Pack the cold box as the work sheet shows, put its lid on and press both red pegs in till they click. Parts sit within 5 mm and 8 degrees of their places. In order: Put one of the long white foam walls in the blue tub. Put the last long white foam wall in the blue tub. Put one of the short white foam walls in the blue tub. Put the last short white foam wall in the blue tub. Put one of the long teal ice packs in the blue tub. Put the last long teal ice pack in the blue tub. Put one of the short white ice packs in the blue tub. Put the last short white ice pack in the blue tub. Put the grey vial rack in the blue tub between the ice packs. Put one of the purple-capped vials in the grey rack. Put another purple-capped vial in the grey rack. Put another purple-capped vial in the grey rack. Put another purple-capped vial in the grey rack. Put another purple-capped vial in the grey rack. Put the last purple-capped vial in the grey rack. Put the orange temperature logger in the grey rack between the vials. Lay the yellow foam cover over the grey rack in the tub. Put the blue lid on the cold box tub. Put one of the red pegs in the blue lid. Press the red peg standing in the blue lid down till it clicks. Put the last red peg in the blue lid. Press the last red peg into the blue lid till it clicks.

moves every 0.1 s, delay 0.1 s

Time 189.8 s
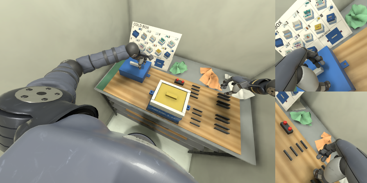C561 R627618325500600500512500599025t515527624i524567625m507567625r490540566l479539559e635543226 L507630388500600499456499410043t515482625i524424626m506424626r490460566l478461559e422584334

L478512532e497495502
L484512522
L492507511
L498502503
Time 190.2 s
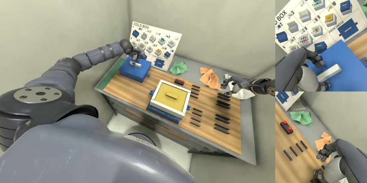C561 R627618325500600500512500599025t515527624i524567625m507567625r490540566l479539559e635542226 L498635403500600499456499410043t515482625i524424626m506424626r490460566l478461559e421582335

hold
hold
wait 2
Rt499496501i499506501m499496498
Rt499484502i497519502m498484486
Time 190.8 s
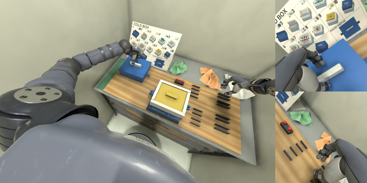C561 R627618325500600500512500599025t515527624i524567625m507567625r490540566l479539559e635542226 L497636403500600500456500410043t515482625i524424626m506424626r490460566l478461559e421583334

Rt499471501i495528501m499479470
Rt500469498i495531497m500482459
Rt501476496i494521496m501493466
Rm501498483
